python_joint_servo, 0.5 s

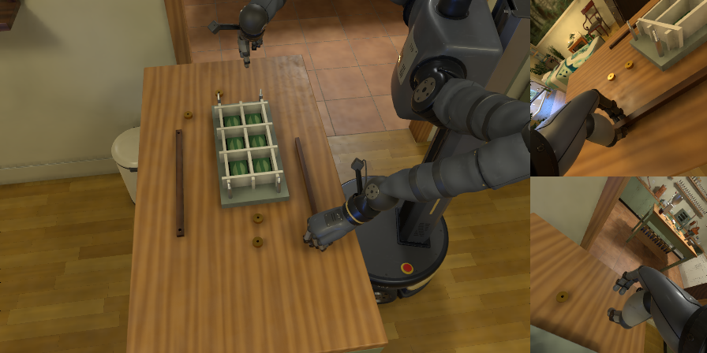R joints 114 2 -116 75 -84 102 -42, 573 -56 121, 0 0 -100, 27 -96 0, 34, tips 15 22 124, 24 71 126, 6 71 125, -10 40 66, -21 39 60. L joints 30 128 -70 136 36 -20 79, 304 480 17, 0 0 -100, -96 -27 0, 10, tips 14 -32 125, 23 -56 126, 6 -56 125, -10 -43 56, -22 -42 51. Torso joints 645. Base. Camera 365 1006 930, 9 -61 -79, -99 -14 0
right.servo_j([1.981, 0.039, -2.022, 1.303, -1.473, 1.782, -0.736])
right.gripper.move(0.034)
right.move_thumb(0.015, 0.022, 0.124)
right.move_index(0.024, 0.071, 0.126)
right.move_middle(0.006, 0.071, 0.125)
right.move_ring(-0.010, 0.040, 0.066)
right.move_little(-0.021, 0.039, 0.060)
left.servo_j([0.526, 2.236, -1.223, 2.369, 0.633, -0.351, 1.378])
left.gripper.move(0.010)
left.move_thumb(0.014, -0.032, 0.125)
left.move_index(0.023, -0.056, 0.126)
left.move_middle(0.006, -0.056, 0.125)
left.move_ring(-0.010, -0.043, 0.056)
left.move_little(-0.022, -0.042, 0.051)
torso.move(0.645)
base.move(0.000, 0.000, 0.000)

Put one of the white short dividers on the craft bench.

right.servo_j([1.979, 0.037, -2.023, 1.297, -1.473, 1.782, -0.740])
right.gripper.move(0.033)
right.move_index(0.024, 0.070, 0.126)
left.servo_j([0.202, 2.456, -0.949, 2.327, 0.807, 0.014, 1.249])
left.gripper.move(0.033)
left.move_thumb(0.015, -0.023, 0.124)
left.move_index(0.023, -0.071, 0.126)
left.move_middle(0.006, -0.071, 0.125)
left.move_ring(-0.010, -0.041, 0.062)
left.move_little(-0.021, -0.040, 0.056)
